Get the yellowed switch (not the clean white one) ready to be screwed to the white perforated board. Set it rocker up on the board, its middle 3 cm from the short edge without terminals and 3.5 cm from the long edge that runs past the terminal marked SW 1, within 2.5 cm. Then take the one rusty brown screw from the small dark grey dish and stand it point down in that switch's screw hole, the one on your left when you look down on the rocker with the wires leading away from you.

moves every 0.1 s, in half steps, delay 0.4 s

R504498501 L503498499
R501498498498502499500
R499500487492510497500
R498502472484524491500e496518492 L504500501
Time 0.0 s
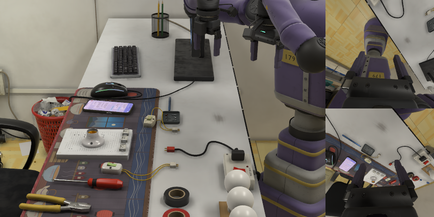C525 R533637634500600500568500427068e528614683 L569630593500600500432500573068e588607547

R492504456474542482500e496536488
R482506442466560472500e499546487
R469506435463576462500e502552489
R455508438459590453500e512560493
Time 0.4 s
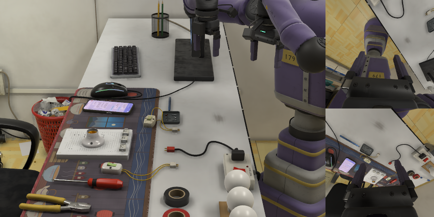C525 R532637631503600494561493421068e528616683 L569630593500600500432500573068e588607547

R439516451461602444500e523568499
R423526471465612435500e534568507
R410540497470616431500e543562512
R404556527476616433500e551556518
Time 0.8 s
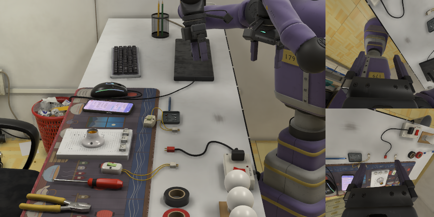C525 R526638619517592466514463408068e528623681 L569630593500600500432500573068e589607547

R409566554482608437500e554546520
R424568572487596445500e551532521
R444562575492582456500e545522519
R462550566494562469500e534514514
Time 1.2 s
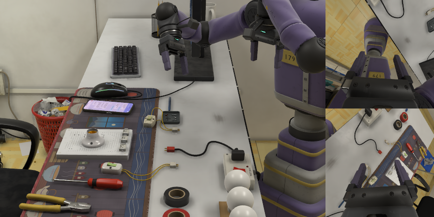C525 R504648616509568427417465457068e538641683 L569630593500600500432500573068e588607547

R481530542498536482500
R494512520502516494500
hold
hold
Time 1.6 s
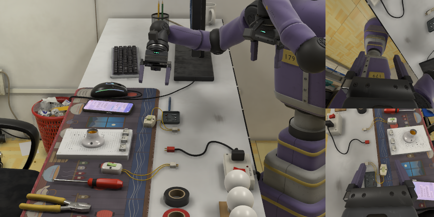C525 R491661632485562423401497516068e549647687 L569630593500600500432500573068e589607547

R504498501500500500500
hold
R503500499 L502502501
R503512499e495516497 L503514499e503502495
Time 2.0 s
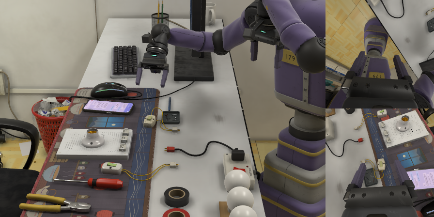C525 R490663634482563425403500523068e550647688 L569630593500600500432500573068e589607547

R503530499e496536492 L503530499e504510491
R503542499e497546491 L503542499e502522489
R503548499e497548491 L503548499e501528491
R503546499e497548491 L503546499e500532493
R503538499e496544492 L503542499501500498500e497536493
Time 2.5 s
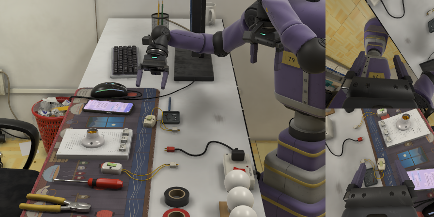C525 R490666634482563425403500523068e550648688 L569633593500600500432500573068e589607547

R504536501e496542495 L501540498e495542494
R504528501e493540495 L499532497503500499500e493540495
Re492526497 L501516498e494526498
hold
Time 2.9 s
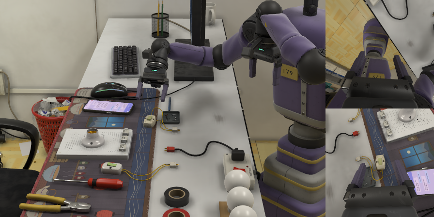C525 R490677634482563424403500523068e551659686 L569644593500600500432500573068e589613545

hold
hold
hold
R501510488500500500476 L501500498
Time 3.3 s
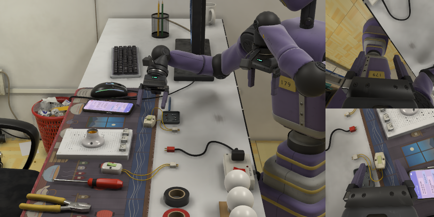C525 R490681634482563425403500523068e550668686 L568649592501600501432500573068e588621544

R499522477 L498500496e506494495
R499532473 L497500493e508488496
R500536476 L497498493e506486495
R500530483499498502500 L495498494e506486499
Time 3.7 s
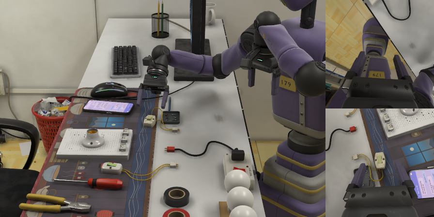C525 R490682633482563424403500523068e550668685 L568649592501600501432500573068e588621544

R501524491 L495500494500500500500e506488499
R502514497 L499500494e503496499
L498498496e503494499
Le504494498
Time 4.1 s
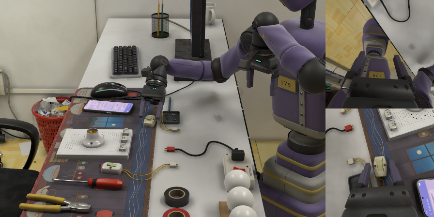C525 R489689628482563424403500523044e550670683 L567649591501600501432500573068e590618543

L503500499
hold
hold
hold
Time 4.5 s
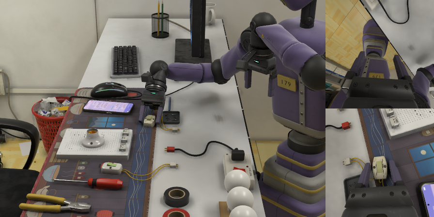C525 R489692627483563424403500522044e550671682 L565649590502600501432500573068e591616542

hold
R504496501 L504498501
L507498500
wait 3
R503498499500500500460
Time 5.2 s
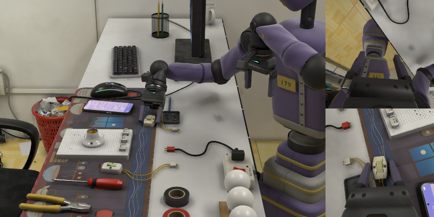C525 R489692627482563424403500522044e550671682 L566649590502600501432500573068e591615542

R503496499500500500460
R503496499500500500460
hold
R504492501
R504478501
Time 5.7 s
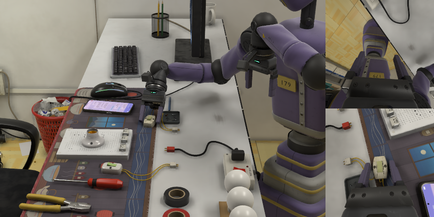C525 R489692627483563424403500522040e550671682 L566649590502600501432500573068e591615542

R495464497502504501500
R481452492500508500500
R462458484500516500500
R445476477499528502500
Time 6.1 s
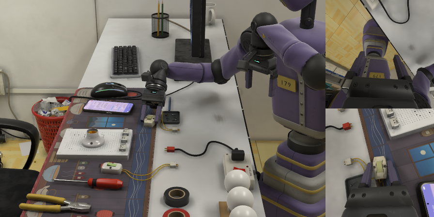C525 R489691627483563424403500522034e550671682 L566649590502600501432500573068e591615542

R436490473499536502500
R432498473499540502500
R432500473499542502500
R432498473502544501500
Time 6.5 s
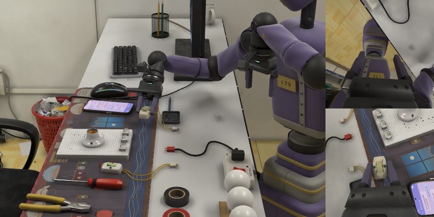C525 R484682625478563426404500529034e545668682 L566649590502600501432500573068e591615542

R432498475502546501500e468512430
R432498475501544503500e474522410
R434498472499542502500e475514403
R434498472499540502500e474498400
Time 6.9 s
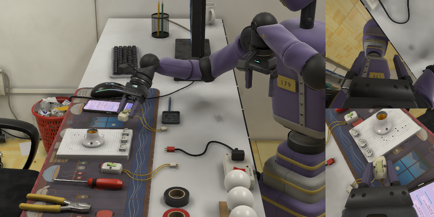C525 R469682619458563435416501555034e537667675 L566649590502600501432500573068e591615542

R434498472501534503500e472482399
R434496472502526504500e471464405
R440502474501516503500e469452421
R456514480e473448443
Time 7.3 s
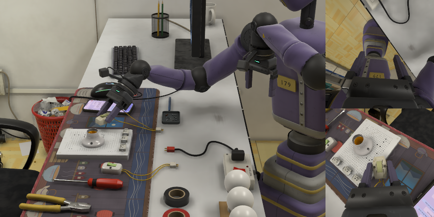C525 R453682613439563452439501579034e531669658 L566649590502600501432500573068e591615542

R476518486
R493518493
R501512498502500501500
R503504499
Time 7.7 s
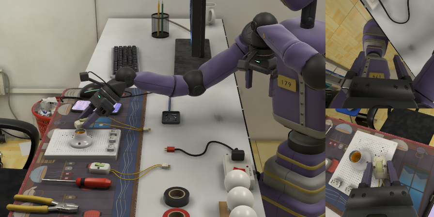C525 R438683608431563465456501590034e525663639 L566649590502600501432500573068e591615542

hold
hold
R510498500
R519494501
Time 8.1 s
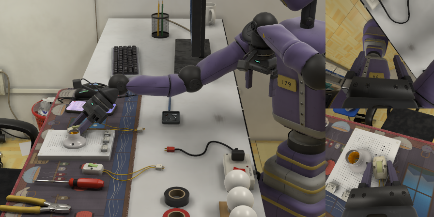C525 R434687606430563466456500590034e522658635 L566649590501600501432500573068e591615542

R524494500e516526494
R528496502e518526491 L504498501
R525500503e515520493
R519504504e511512495
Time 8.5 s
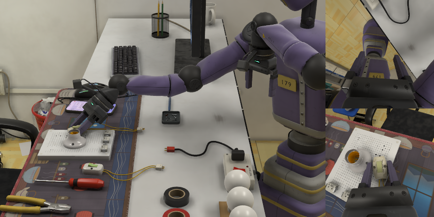C525 R435687606430563466456500590034e524660636 L566649590502600501432500573068e591615542

R513502502
hold
hold
R504498501500500500514
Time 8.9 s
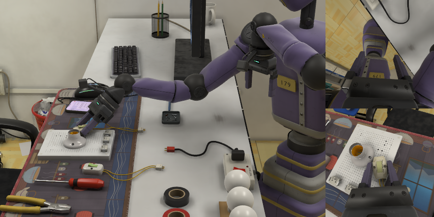C525 R439687606430563466456500590034e527665635 L566649590502600501432500573068e591615542

R504498501500500500510
hold
hold
R504494501
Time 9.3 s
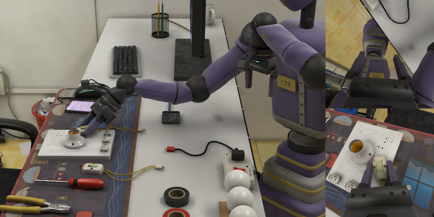C525 R440688606430563466456500590034e528666634 L566649590502600501432500573068e591615542

R506480502
R509466504e500494483
R516458518503498499500e501494477
R523460533507494493500e499492484
R533480554516484477500e483480503
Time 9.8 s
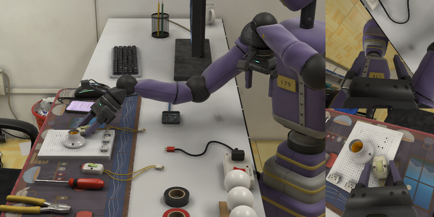C525 R440688606430563466456500590044e528666634 L566649590502600501432500573068e591615542

R541500571526474462500
R545506577532470457500
R544508574531470458500
R538520562526474462500
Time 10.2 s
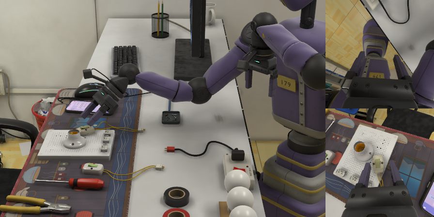C525 R443680610433565466454499589044e529666632 L566649590502600501432500573068e591615542

R531530548520480470500
R520534528513488485500
R511534512506496495500
R508532503
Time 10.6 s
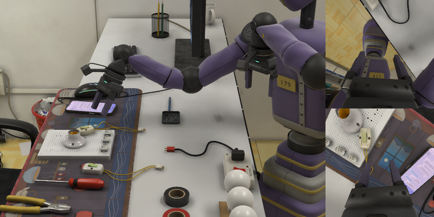C525 R452682628466590473434498575044e521657641 L566649590502600501432500573068e591615542

R507526500
R504514501
R504502501500500500500
hold
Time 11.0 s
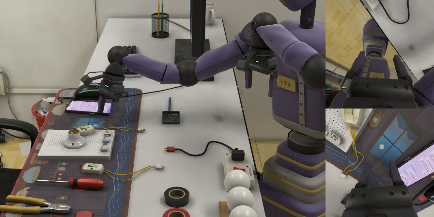C525 R455690633478595478428500570044e521657643 L566649590502600501432500573068e591615542

hold
hold
hold
hold
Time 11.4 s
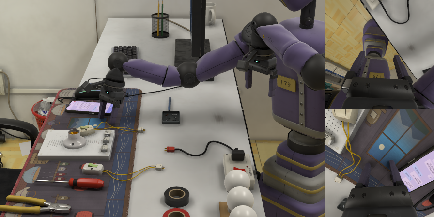C525 R455693633478595478428500570044e521658643 L566649590502600501432500573068e591615542

hold
R507496500
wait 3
R503500499
R503504499
R504506498
R502508497
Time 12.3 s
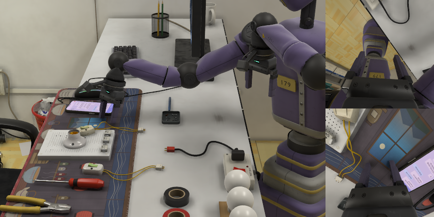C525 R455693633478595478428500570044e521658643 L566649590502600501432500573068e591615542

R502510497
hold
R504510498
R507510497
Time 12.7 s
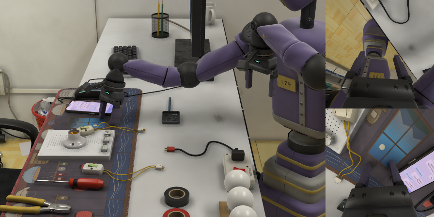C525 R455693633478595478428500570043e521658643 L566649590501600501432500573068e591615542

R514512497
R521512497
R530512499
R537514499
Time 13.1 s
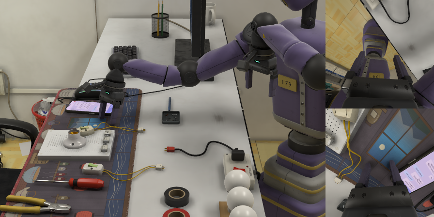C525 R455693633478595478428500570043e521657643 L566649590502600501432500573068e591615542

R539516500
R539516500
R539518500
R539518500
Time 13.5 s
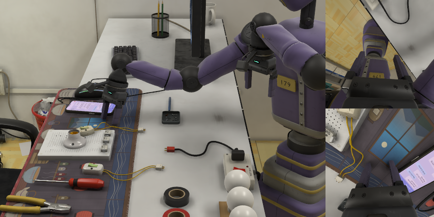C525 R458693632477595477429499570042e523661643 L566649590502600501432500573068e591615542

R539518500
R538518502
R532518500
R524518500
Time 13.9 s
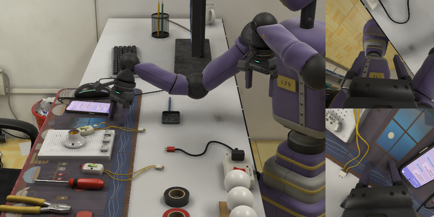C525 R464693633475594477429499571041e528668643 L566649590502600501432500573068e591615542

R520518499
hold
R514518500
R514516500
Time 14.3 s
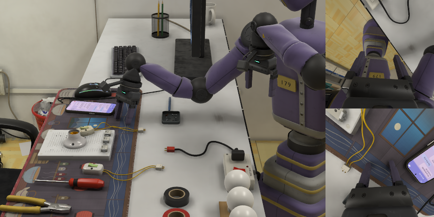C525 R468693633476594477429500571042e531671643 L566649590502600501432500573068e591615542

R514514500
hold
hold
R503492502
R501482506
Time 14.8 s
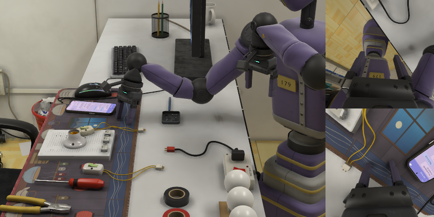C525 R468693633476594477429500571042e531671643 L566649590502600501432500573068e591615542

R491466516502500501500
R487454530500506500500
R489464555500518500500
R492482579499528502500
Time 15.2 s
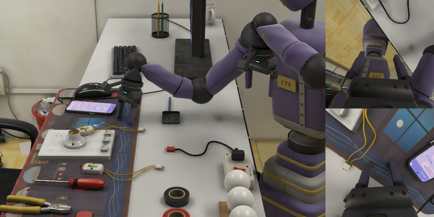C525 R469693633478595477429500570044e531671643 L566649590502600501432500573068e591615542

R494492590497536501500
R494496593497542501500
R494498593499544502500
R496496594499544502500
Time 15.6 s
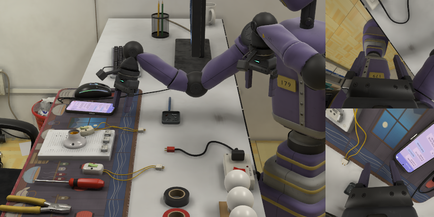C525 R466685641477595479433500575044e527666646 L566649590502600501432500573068e591615542

R496496594499544502500
R496498594499544502500
R496498594499540502500
R496498591499534502500
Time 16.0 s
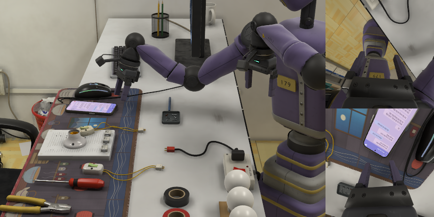C525 R464684664470594486462502593044e526664655 L566649590502600501432500573068e592615542

R498512574500522500500
R500526556502510501500
R503530531
R505526511
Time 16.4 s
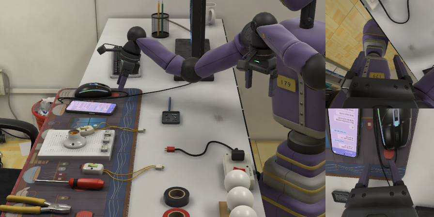C525 R462684685466594494493504600044e524658664 L566649590502600501432500573068e592615542

R504516501
hold
hold
hold
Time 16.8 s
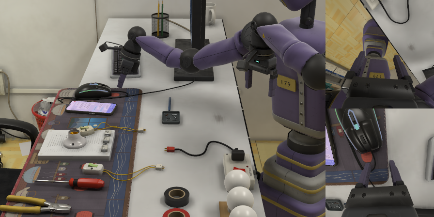C525 R462689695466594496500505600044e525656668 L566649590502600501432500573068e592615542

R503502499
R504506498
R506508499
R506508499
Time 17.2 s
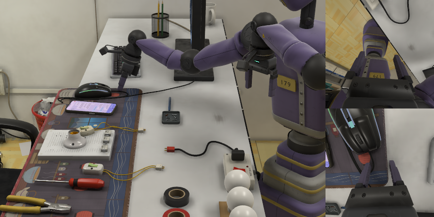C525 R462691695465594496500504600044e525656668 L566649590502600501432500573068e592615542

R506506499
hold
R506504499
R504506498
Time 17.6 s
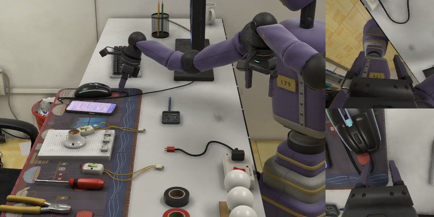C525 R462693695465594496500504600044e526657668 L566649590502600501432500573068e592615542

hold
R503508499
R504508498
R505508496
R509508494
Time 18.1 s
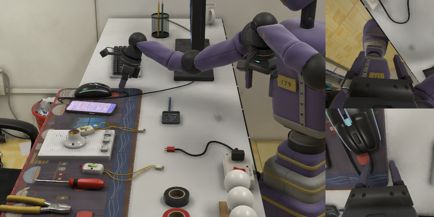C525 R462693695465594496500504600043e526657668 L566649590502600501432500573068e592615542

R516508491
R521510490
R526512491
R530512489
